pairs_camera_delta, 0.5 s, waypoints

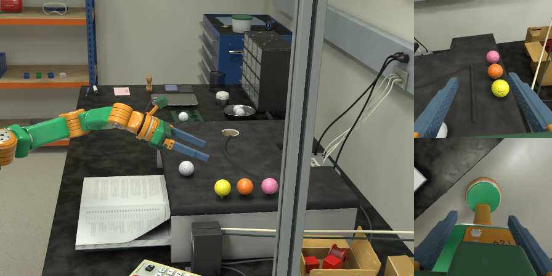R -480 71 1157, -4 92 38, -60 29 -75, 80. L -13 31 1441, 89 37 25, 10 38 -92, 80. Camera 702, 3 -92 -38

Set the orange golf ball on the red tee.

R: position x=+0 y=+0 z=+0 rotation rx=+0.0 ry=+0.1 rz=-0.2 | L: position x=-62 y=-31 z=+21 rotation rx=-0.2 ry=+2.4 rz=+1.2
